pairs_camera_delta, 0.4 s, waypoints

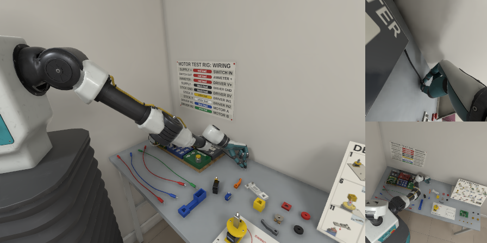R 300 211 869, 37 91 -20, 87 -26 42, 0, tips 15 36 124, 16 57 126, 6 44 67, -10 40 59, -21 40 54. Base. Camera 580, -7 -91 -41

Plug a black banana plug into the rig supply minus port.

position x=-9 y=-47 z=-21 rotation rx=-6.2 ry=+7.4 rz=-2.8 thumb thumb_x=+1 thumb_y=+7 thumb_z=-2 index index_x=+2 index_y=-9 index_z=-3 middle middle_x=+0 middle_y=+1 middle_z=-2 ring ring_x=-1 ring_y=+2 ring_z=-2 little little_x=+0 little_y=+0 little_z=-1 | base forward=+0 left=+0 turn_left=+0.0
